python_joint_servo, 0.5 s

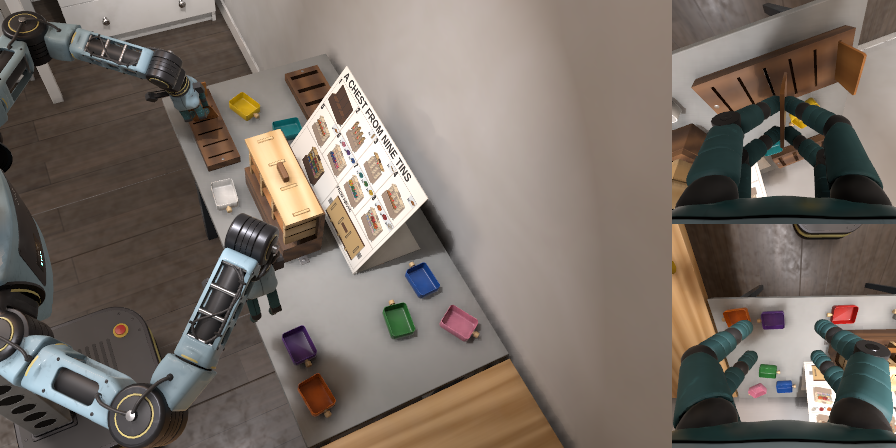R joints 103 56 -81 96 100 -109 -48, 474 -277 291, 0 0 -100, 0 100 0, 60, tips 19 -38 131, 19 38 131, -19 38 131, -19 -38 131. L joints 85 63 -89 103 66 -81 -64, 542 339 129, 31 20 -93, 22 94 27, 0, tips 19 5 130, 19 -8 130, -19 -8 131, -19 5 131. Torso joints 654. Base. Camera 341 -724 1352, 27 43 -86, 91 -41 8
right.servo_j([1.802, 0.977, -1.407, 1.671, 1.745, -1.908, -0.837])
right.gripper.move(0.060)
right.move_thumb(0.019, -0.038, 0.131)
right.move_index(0.019, 0.038, 0.131)
right.move_middle(-0.019, 0.038, 0.131)
right.move_ring(-0.019, -0.038, 0.131)
left.servo_j([1.491, 1.101, -1.557, 1.794, 1.157, -1.411, -1.110])
left.gripper.move(0.000)
left.move_thumb(0.019, 0.005, 0.130)
left.move_index(0.019, -0.008, 0.130)
left.move_middle(-0.019, -0.008, 0.131)
left.move_ring(-0.019, 0.005, 0.131)
torso.move(0.654)
base.move(0.000, 0.000, 0.000)

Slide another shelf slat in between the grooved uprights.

right.servo_j([1.800, 0.978, -1.408, 1.672, 1.743, -1.905, -0.838])
left.servo_j([1.436, 0.955, -1.770, 2.271, 0.409, -1.535, -0.859])
left.move_thumb(0.019, -0.016, 0.116)
left.move_index(0.019, 0.025, 0.106)
left.move_middle(-0.019, 0.026, 0.106)
left.move_ring(-0.019, -0.027, 0.106)
